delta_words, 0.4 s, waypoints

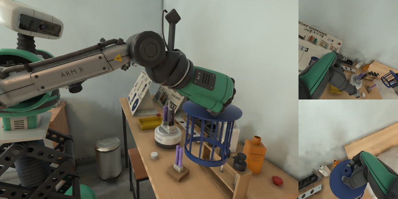R 151 118 348, 32 66 68, 90 1 -43, 16, tips 15 25 124, 16 66 125, 6 45 63, -10 43 56, -22 42 51. L -136 90 895, 46 37 -81, -87 2 -49, 72, tips 15 12 123, 15 -106 124, 6 -44 74, -10 -40 67, -21 -39 60. Camera 442, 0 31 95, 100 0 0

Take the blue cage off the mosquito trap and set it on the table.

R right 4 down 121 near 18 cw 3 close 15t502520494i502481494m500500501r500500500l501500500 L right 0 close 1t500500500i500500500m500500500r500500500l500500501
